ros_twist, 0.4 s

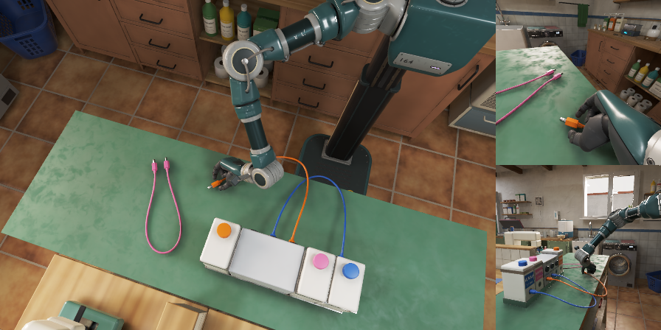R 477 -457 897, 40 -38 -84, -68 -73 0, 16, tips 15 25 124, 15 69 126, 6 44 74, -10 40 66, -21 39 60. Base. Camera 815 -252 1945, -37 -11 -92, -30 96 0

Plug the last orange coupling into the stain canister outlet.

twist: {linear: {x: -0.001, y: 0.000, z: -0.010}, angular: {x: 0.00, y: 0.00, z: 0.00}}
gripper: {position: 0.015}
thumb: {thumb_x: -0.003, thumb_y: 0.000, thumb_z: 0.000}
index: {index_x: 0.000, index_y: 0.000, index_z: 0.000}
middle: {middle_x: 0.000, middle_y: 0.000, middle_z: 0.000}
ring: {ring_x: 0.000, ring_y: 0.000, ring_z: 0.000}
little: {little_x: 0.000, little_y: 0.000, little_z: 0.000}
cmd_vel: {linear: {x: 0.000, y: 0.000}, angular: {z: 0.000}}
